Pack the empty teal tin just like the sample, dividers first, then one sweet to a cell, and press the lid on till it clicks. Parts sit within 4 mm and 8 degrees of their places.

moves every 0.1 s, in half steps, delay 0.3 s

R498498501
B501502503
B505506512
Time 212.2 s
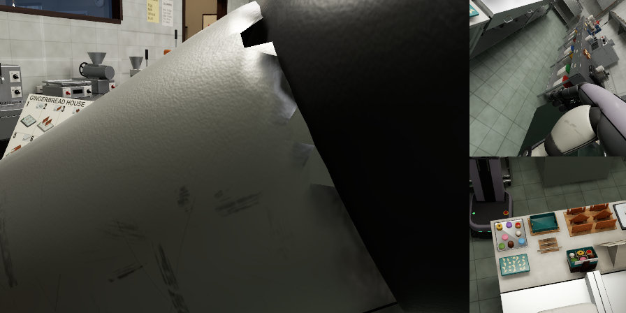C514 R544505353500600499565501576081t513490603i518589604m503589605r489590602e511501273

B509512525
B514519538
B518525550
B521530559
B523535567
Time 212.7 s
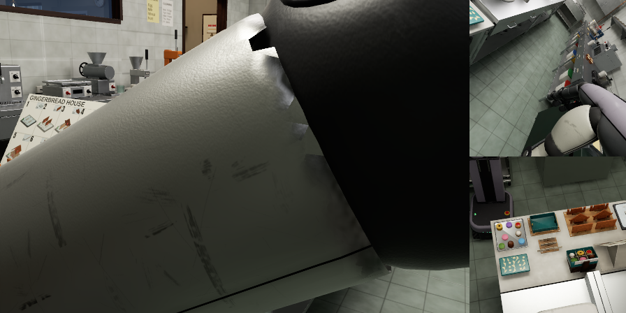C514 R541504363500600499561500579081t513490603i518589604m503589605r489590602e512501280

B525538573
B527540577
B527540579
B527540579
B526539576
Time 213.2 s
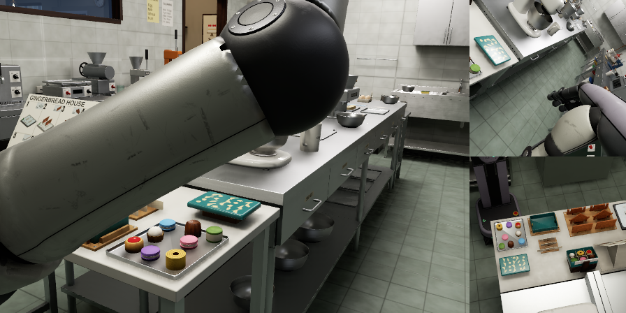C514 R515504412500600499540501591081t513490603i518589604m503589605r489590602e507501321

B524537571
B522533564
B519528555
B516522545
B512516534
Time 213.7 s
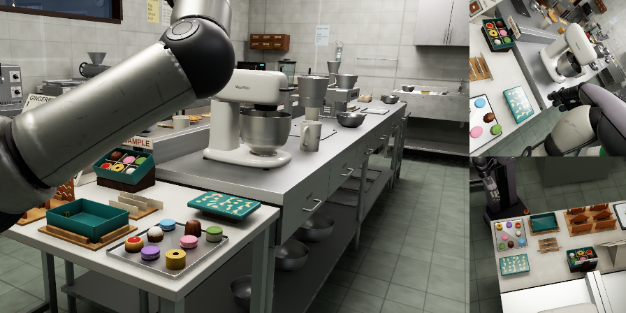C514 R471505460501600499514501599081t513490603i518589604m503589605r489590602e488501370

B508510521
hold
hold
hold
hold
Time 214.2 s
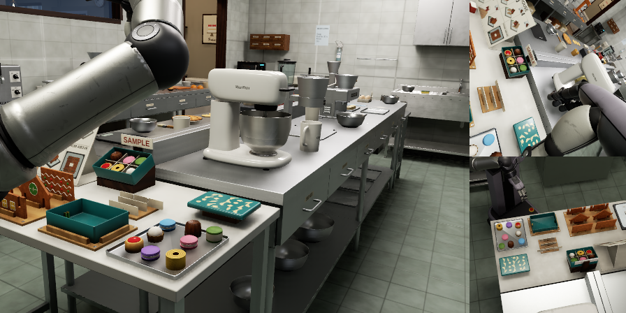C514 R447505477501600499501501600081t513490603i518589604m503589605r489590602e473501394

hold
hold
hold
hold
R479530506500502500500t500504501i500495501m500495500r500495500
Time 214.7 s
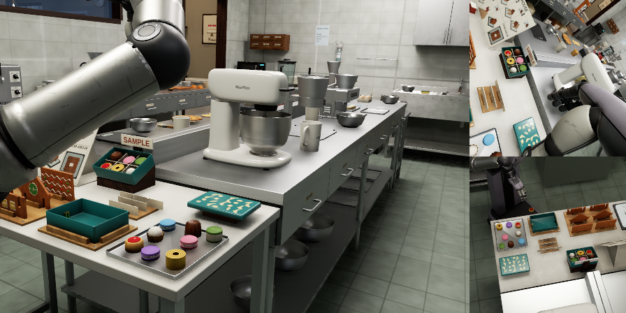C514 R448504477501600499501501600081t513490603i518589604m503589605r489590602e473501394

R458564514500504500500t500511501i500488501m500488500r500488500
R438598519500508500500i500487501m500488500r500488500
R429614520500510500500t500513500i500489500m500488500r500489500
R426624517500512500500t500511500i500489500m500488500r500488500
R424630515500514500500t500512500i500489500m500488500r500488500
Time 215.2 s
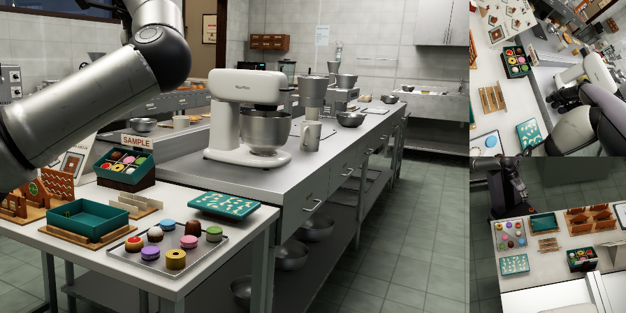C514 R444510478501600499503501600072t513496605i518580606m503582605r490582602e473502394

R424632515500514500500t500513500i500489500m500488500r500488500
R424636517500514500500t500511500i500488500m500488500r500488500
R425636519500514500500t500510500i500494500m500495500r500495500
R425634521500514500500t500503500i500495500m500495500r500495500
R420630522502514501500t500503500m500497500r500497500
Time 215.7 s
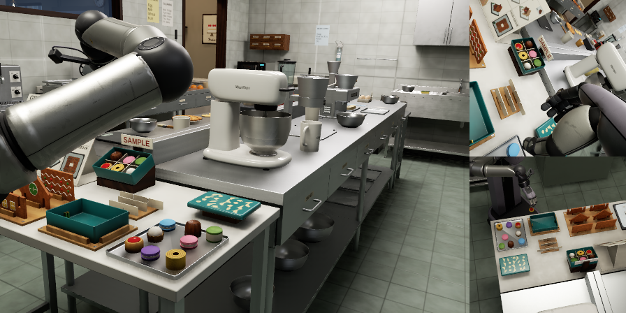C514 R429537482501600499512501599037t513514605i518564606m503564605r490565602e474506398

R417626519502512501500t500503499i500496499m500498499e448514574
R420620516502510501500t501513497i500492498m500496499
R431608513501508502500t500504499i500497499m500499499
R453574509t501508498i500496499m500497500
Rt499495502i500504501m500501501
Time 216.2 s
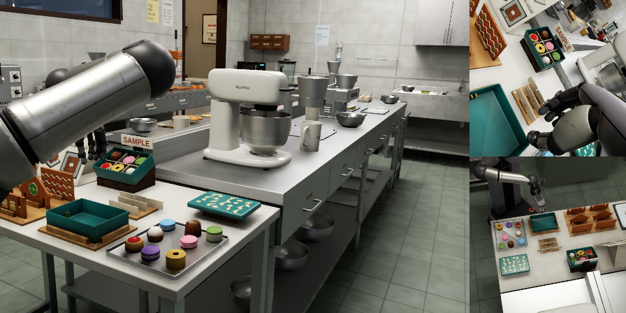C514 R413565486502600499522501598022t513521604i518556605m503557605r490557602e466506411

R490512499500502500500i500504501
hold
Rt500497500
R498498499
hold
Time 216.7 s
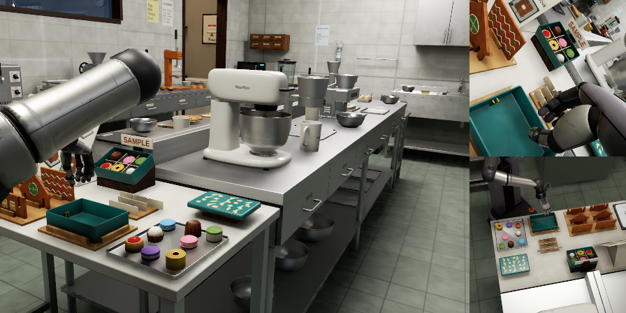C514 R406577488501600499525501597019t512524605i518555605m503556605r490557602e459510420

R498496499
hold
R496494499
hold
hold
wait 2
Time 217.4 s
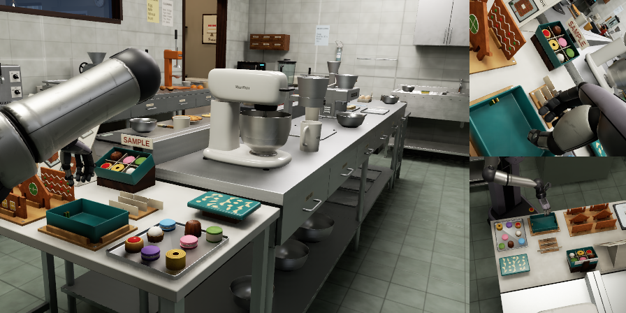C514 R406576488501600499525501597022t512522604i518556605m503556605r490557602e458510420

R519506527500502500500
R539514558500508500500
R559526589500514500500
R568532606500518500500
R572536616502522499500
R575536619502524499500
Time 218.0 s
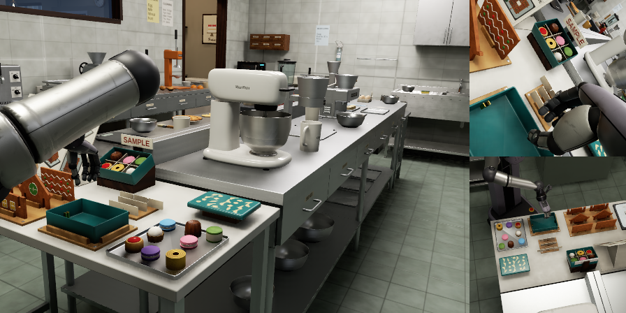C514 R410578493501600499528501596022t513522604i518556605m503556605r490557602e458510420

R577532619502524499500
R577530619502522499500
R568526606502520499500
R560526593502516499500
R541520565
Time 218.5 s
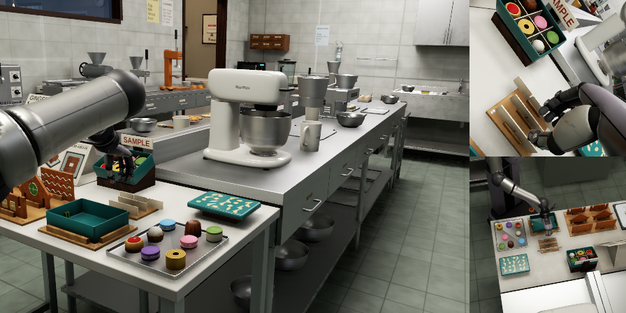C514 R425585518501600498542501591022t512522604i518556605m503557605r490557602e450518429

R523512534
R507504511502502501500
R502500501
hold
hold
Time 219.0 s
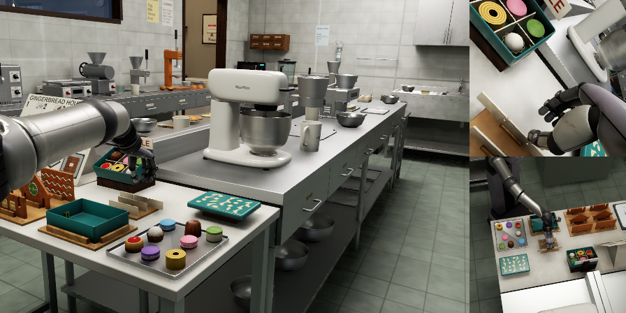C514 R435590533501600499550501587022t512522604i518556605m503557605r490557602e435533437

hold
hold
hold
hold
R497496497
hold
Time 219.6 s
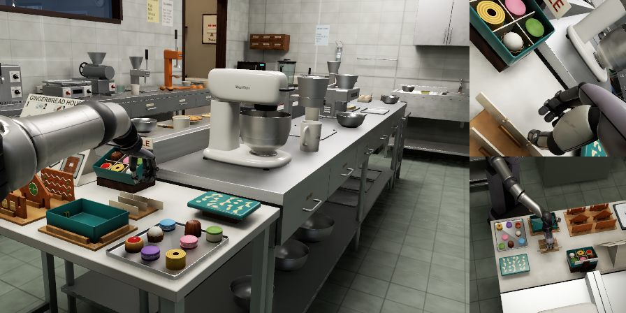C514 R436590533500600499550501586022t512522604i518556605m503557605r490557602e434534437

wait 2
R494520500
R487544502
R480562502
R483564501
R486552498501500498500
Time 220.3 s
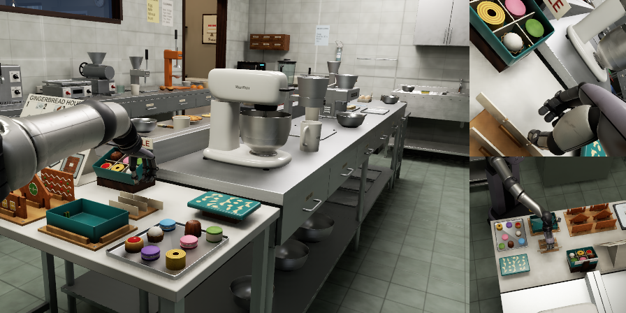C514 R435590533500600499550501586022t512522604i518556605m503557605r490557602e434534437

R492540498
R495522496
hold
hold
hold
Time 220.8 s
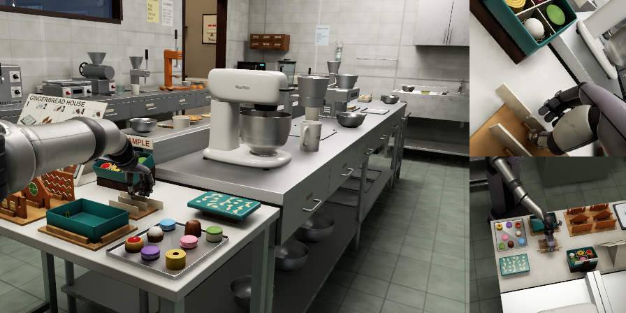C514 R433602534501600499550500586022t512522604i518556605m503557605r490557602e428542438

hold
Rt500505500i500495500m500495500r500495500
hold
Ri500495500m500494500r500494500
Rt500504500i500495500m500494500r500494500
Rt500504500i500495500m500494500r500494500
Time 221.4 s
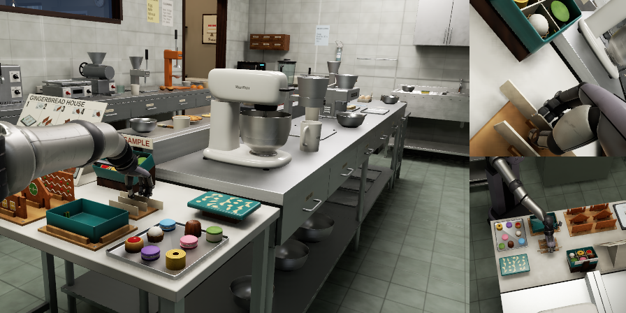C514 R432604534501600499550500587018t513524604i518554605m503555606r490555602e428543438

Ri500495500m500494500r500494500
Rt500504500i500494500m500500499r500494500
Rt500504500i500494500
Rt500504500m500501499
Ri500498499
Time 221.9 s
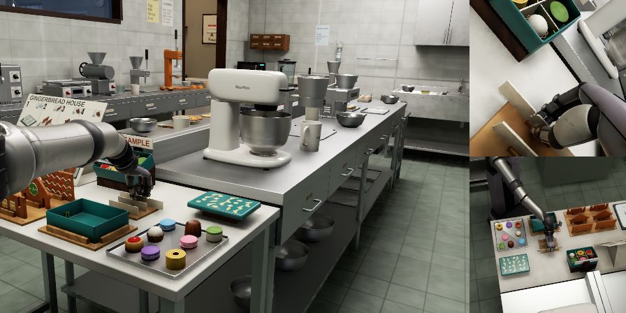C514 R432604534501600499550500586005t513530604i518547606m503548606r489546603e428543438

R498492499t500504498i500495498m500498499r500498499
R496478499t501510496i499493497m500496499r500497499
R496452499t501514494i499491496m500495498
R495424496i499494497
R489416482500502500500t502515494i499493497m500497499r501497499
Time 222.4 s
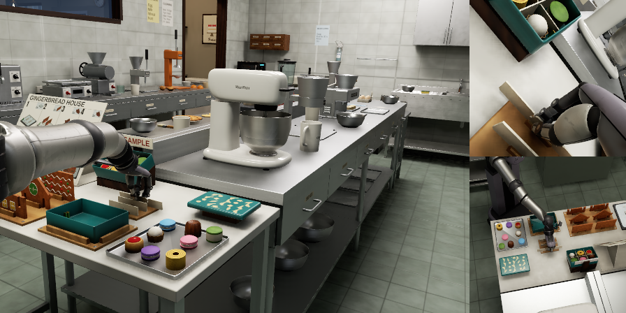C514 R432604534501600499550500586001t513531605i518542606m503548605r489543603e428543438

R479426458500504500500
R470444433501506498500t502515495
R457464406502508499500
R447478384502510499500e569426458
R443490372502510501500
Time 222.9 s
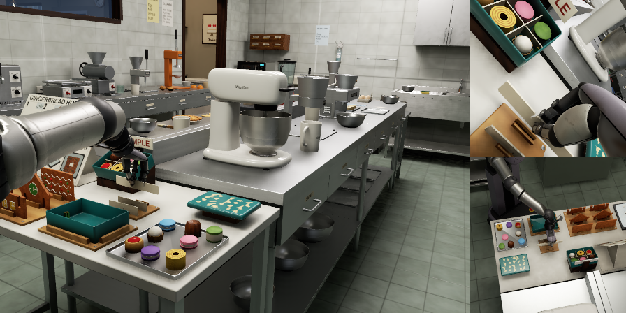C514 R430590531501600499551500586000t512532604i517541605m503543603r490542603e435532437

R442494367502510501500
R441496369502510499500
R443500376501510498500
R455512401
R469524430
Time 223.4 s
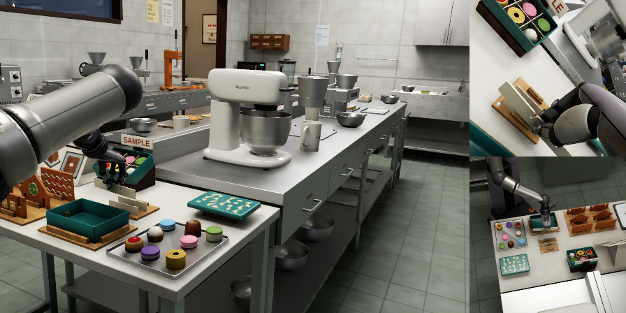C514 R420586507502600502557498582000t512532604i517541605m503543603r490542603e448516429

R482524461500502500500
hold
hold
hold
R497498497498500499500i500494498
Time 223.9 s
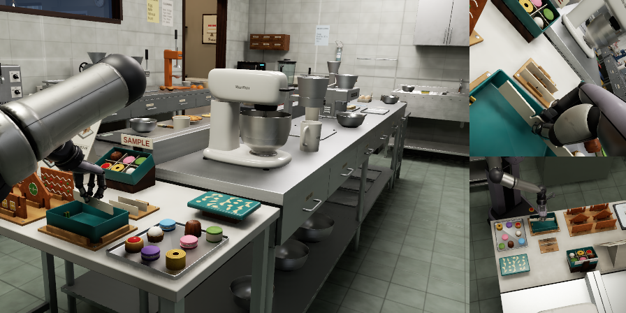C514 R413589490502600502560497580000t512532604i517541605m503543603r490542603e451512426

hold
hold
R498498499
Ri500491497
hold
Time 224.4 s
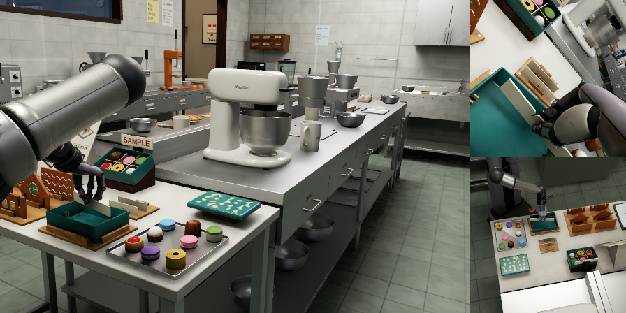C514 R413590490503600502560497580000t513533604i517543606m503543604r490542602e451512426

R498500499
hold
R498500501
hold
hold
hold
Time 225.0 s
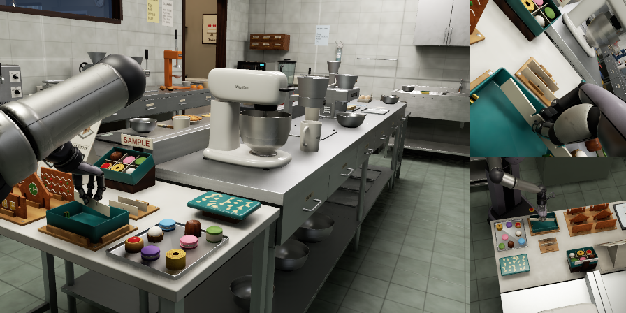C514 R413590490503600502560497580000t513533604i518543606m503544604r490542602e451512426

R494506500501498502500
R489514501501496504500
R488524498501496504500
R490526497501494504500
R493524496501486502500
R497520497500474500500
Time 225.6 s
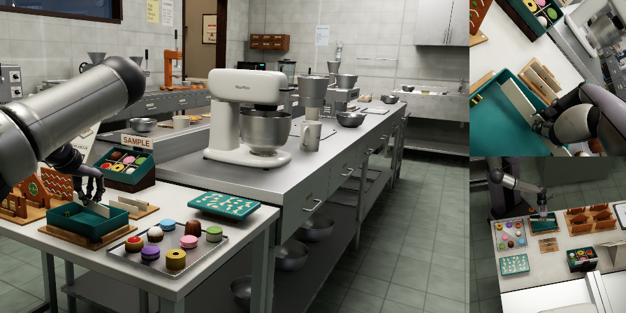C514 R412592491501600502559498581000t513533604i518543606m503544604r490542602e451513427

R497516497500470500500e521512492
R498512499500472500500
R496510499500480500500
R498508499500488500500t500513494m500498499r499500500
hold
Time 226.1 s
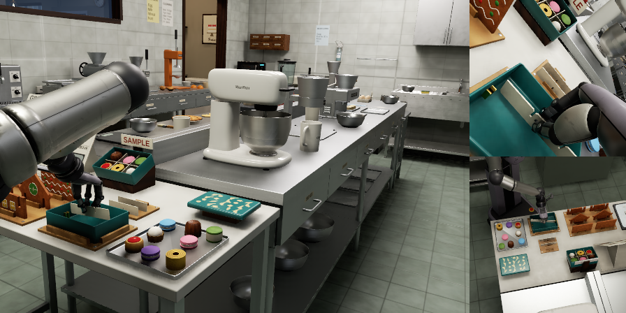C514 R411596490500600502547498588000t514533604i518544606m503543603r490541602e452515427

hold
hold
hold
hold
R500500500502498501500
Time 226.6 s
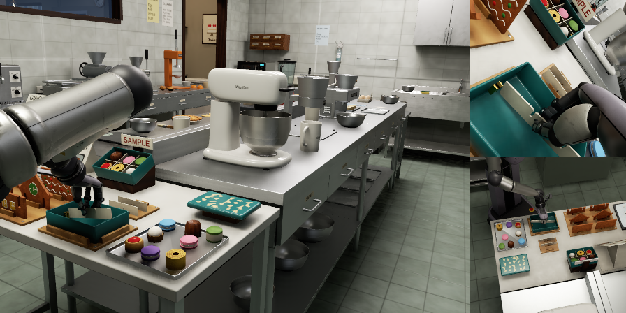C514 R411598490500600502541499591000t514534604i518544606m503543603r489541602e454516426

R500506500t499513495r501499500
R500512500
R498516499
R496518499
R498522499
R499528502
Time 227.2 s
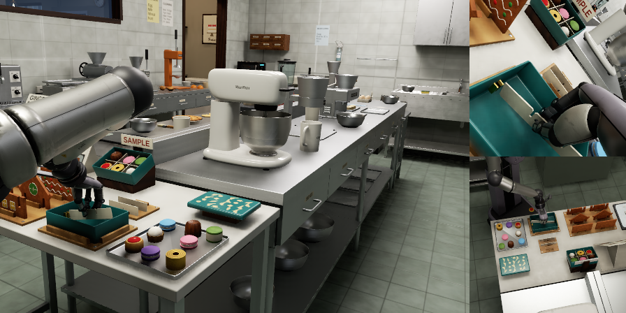C514 R411599491499600503540498592000t513534604i518544606m503543603r490541602e454517426

R499530502
R500528500
hold
R501514498
hold
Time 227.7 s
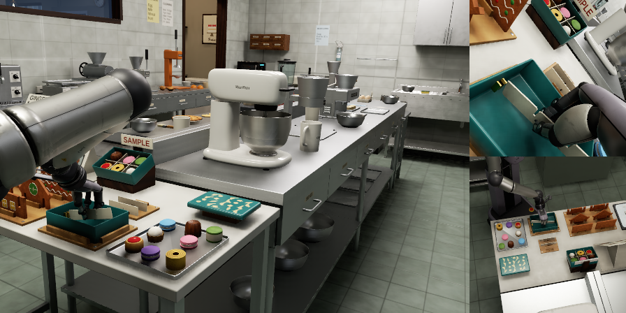C514 R411601491499600503540497591000t513534604i518543606m503543603r490541602e453518427

hold
Rt500506498i500496499m500499500
Rt501500500i500501500m500499500r500499500
Rt500498500m500502500r500502500
R500512500t500498500i500503500m500503500r500504500
Rt499497499i500504500m500505500r500505500
Rt499492500i500515501m500509501r500512500
Rt500490500i500516500m500510501
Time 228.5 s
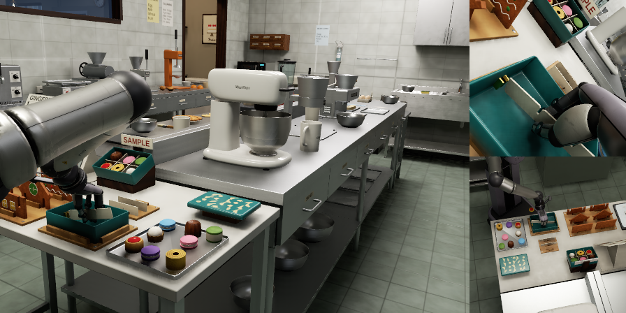C514 R411603491499600503540498592000t513532604i518544606m503543603r490540602e453519427

Rt500493501i500514500m500508502
Ri500505498m500505501r500506500
Ri500500499r500504500
R499488498
R499470498
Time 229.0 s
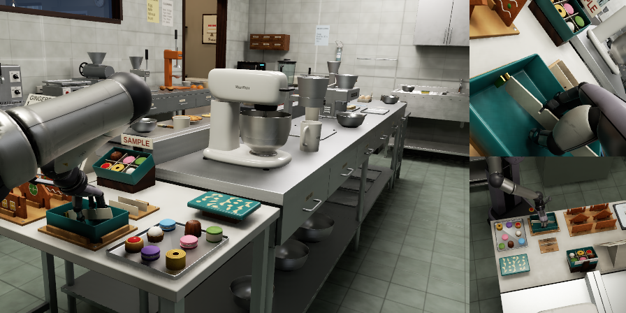C514 R411604491499600502540498592020t513523604i518557606m503554604r490553602e453520427

R499448498
R499430498
R507428511498502499500
R523442534498504499500e507484490
R541464565496506499500e498502501
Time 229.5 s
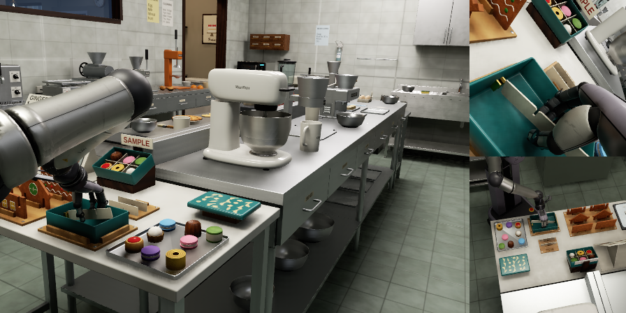C514 R411600491499600503540498592022t513522605i518557605m503556605r490557602e454517426

R555486588496510499500
R563502603496512499500
R565510610497512497500
R563512609497510497500
R560510600499508498500
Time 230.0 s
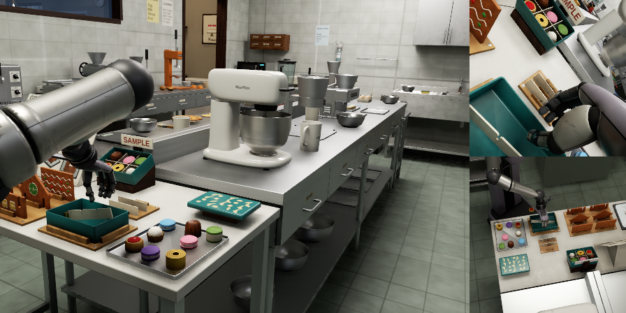C514 R417590499500600501543500590022t513522605i518557605m503556605r490557602e454515425

R546506575501506498500
R527502542
hold
R501498502
hold
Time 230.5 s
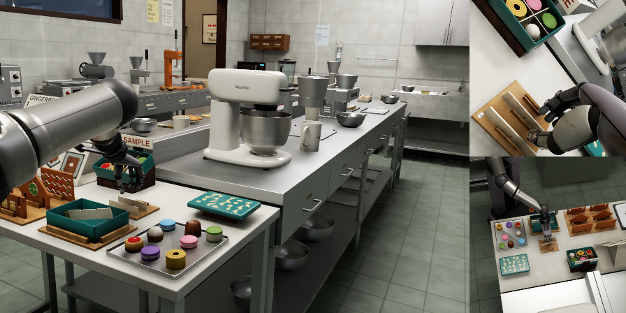C514 R430592521501600498550502587022t513522605i518557605m503556605r490557602e445523432

hold
R503526503500502500500
R507552504
R509564505
R507556504
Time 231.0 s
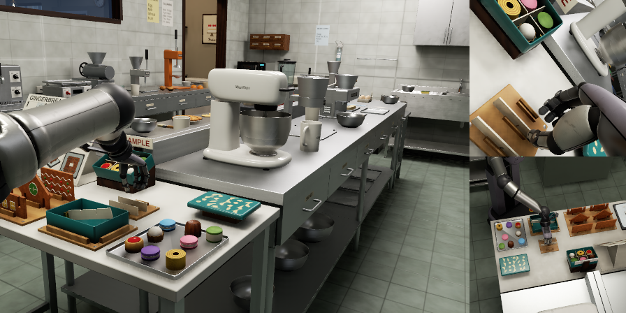C514 R431592523501600498550501587022t513522605i518557605m503556605r490557602e444525433

R503534503
hold
hold
hold
hold
